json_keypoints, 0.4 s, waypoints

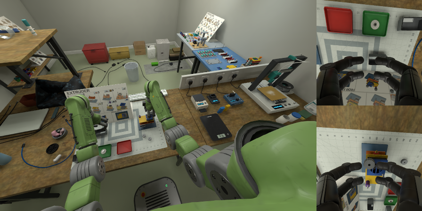R 579 -93 111, 0 14 -99, -100 -1 0, 29, tips 19 -22 131, 18 22 131, -18 21 130, -18 -21 130. L 538 249 138, 0 0 -100, 2 100 0, 22, tips 18 19 131, 18 -19 130, -18 -19 130, -18 18 130. Base. Camera 108 -22 787, 60 -19 -78, -29 -96 0
{"right": {"points": [579.6, -109.9, 229.7, 603.9, -92.4, 111.0, 555.0, -92.8, 111.0], "thumb": [18.5, -22.4, 130.6], "index": [18.4, 22.5, 130.9], "middle": [-18.4, 21.1, 130.3], "ring": [-18.4, -21.1, 129.9]}, "left": {"points": [538.2, 248.7, 258.3, 538.6, 269.9, 138.3, 537.9, 227.6, 138.3], "thumb": [18.4, 19.2, 130.5], "index": [18.4, -19.0, 130.2], "middle": [-18.4, -19.0, 130.2], "ring": [-18.4, 18.4, 130.1]}, "base": [0.0, 0.0, 0.000]}

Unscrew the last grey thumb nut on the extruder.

{"right": {"points": [579.9, -110.5, 229.6, 607.5, -121.0, 110.8, 580.3, -80.8, 110.8], "thumb": [18.5, -22.2, 130.6], "index": [18.4, 23.1, 130.9], "middle": [-18.4, 21.2, 130.3], "ring": [-18.4, -21.7, 130.1]}, "left": {"points": [538.3, 248.8, 258.2, 538.6, 270.1, 138.2, 538.0, 227.7, 138.2], "thumb": [18.4, 18.9, 129.9], "index": [18.4, -18.6, 130.2], "middle": [-18.4, -18.6, 130.2], "ring": [-18.4, 18.6, 130.2]}}
